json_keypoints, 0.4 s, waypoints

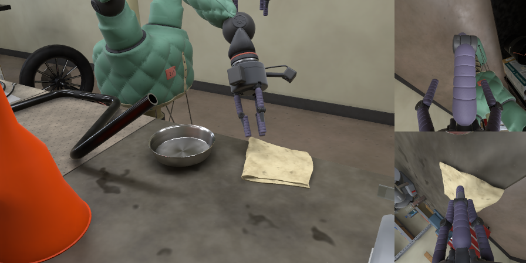R 748 -482 959, 43 -48 -77, -72 34 -61, 28. L 540 -56 1126, 0 0 -100, 0 -100 0, 102. Camera 1027 -1122 1323, -50 73 -46, 84 54 -5
{"right": {"points": [696.3, -425.3, 1051.4, 764.8, -490.6, 973.9, 730.2, -474.4, 944.6]}, "left": {"points": [540.6, -55.8, 1246.2, 540.1, -116.5, 1126.1, 540.3, 5.5, 1126.3]}}

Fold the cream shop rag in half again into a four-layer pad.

{"right": {"points": [673.0, -395.5, 1047.8, 757.6, -453.4, 980.2, 716.2, -452.8, 948.2]}, "left": {"points": [540.2, -55.5, 1246.2, 540.0, -116.3, 1126.2, 540.2, 5.7, 1126.3]}}
